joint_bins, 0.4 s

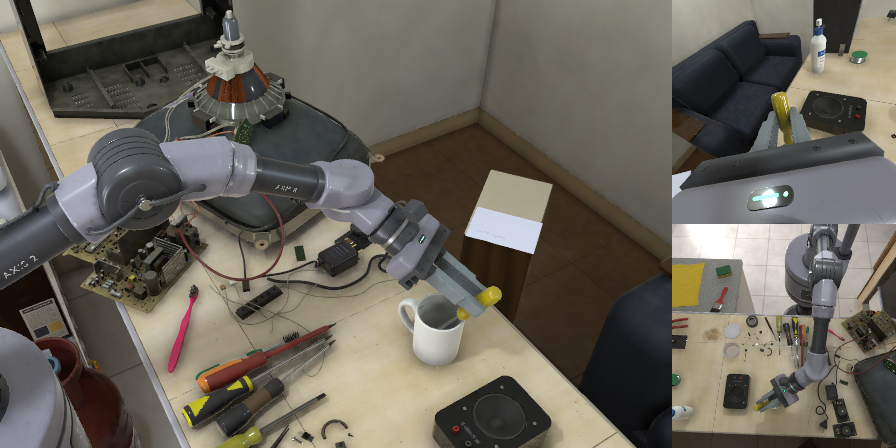R joints 4 62 58 -89 53 -91, 760 -234 149, 46 -72 -52, -84 -54 0, 21. Torso joints 280. Camera 238 -708 925, 37 64 -67, 86 -51 -1

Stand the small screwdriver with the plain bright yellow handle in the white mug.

128 128 128 129 128 127 89 128
